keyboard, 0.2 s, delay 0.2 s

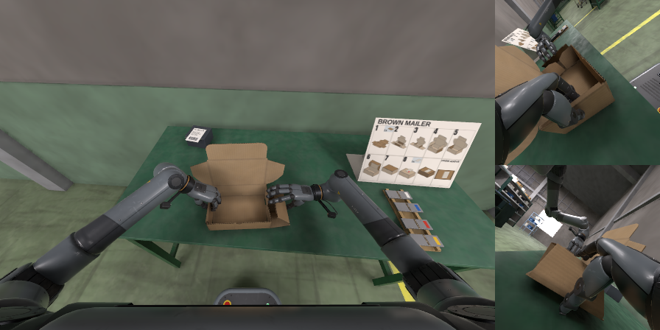R 128 607 325, -74 67 -3, -67 -74 -3, 96, tips 17 -13 122, 29 102 125, 6 107 125, -18 107 121. L -151 608 309, 0 100 0, -100 0 -1, 3, tips 17 -37 123, 24 -57 124, 6 -57 124, -14 -57 120. Base. Head 0 49. Camera 667, 0 75 66, 100 0 0

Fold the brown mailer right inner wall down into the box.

R> a4 r4 s1 L> x3
